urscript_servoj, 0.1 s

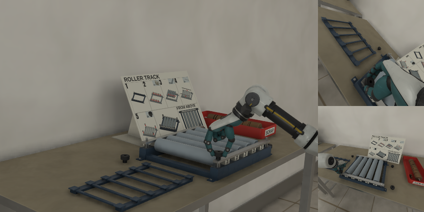R joints 14 7 107 11 -83 -4, 503 -249 90, 1 1 -100, 99 12 1, 23, tips 17 27 124, 24 65 125, 6 65 125, -10 43 56, -22 42 51. Torso joints 428. Base. Camera 90 1221 532, 39 -90 -19, -91 -40 5
servoj([0.2479, 0.1200, 1.8635, 0.1859, -1.4540, -0.0659])
rq_move(195)
set_thumb([0.017, 0.027, 0.124])
set_index([0.024, 0.065, 0.125])
set_middle([0.006, 0.065, 0.125])
set_ring([-0.010, 0.043, 0.056])
set_little([-0.022, 0.042, 0.051])
set_torso([0.428])
set_base([0.000, 0.000, 0.0000])

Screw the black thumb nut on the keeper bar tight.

servoj([0.2485, 0.0136, 1.8412, -0.0873, -1.4494, 0.1539])
rq_move(236)
set_thumb([0.018, 0.063, 0.107])
set_index([0.021, 0.045, 0.118])
set_middle([0.005, 0.044, 0.115])
set_ring([-0.011, 0.043, 0.055])
set_little([-0.021, 0.041, 0.051])
set_base([0.000, 0.000, -0.0005])
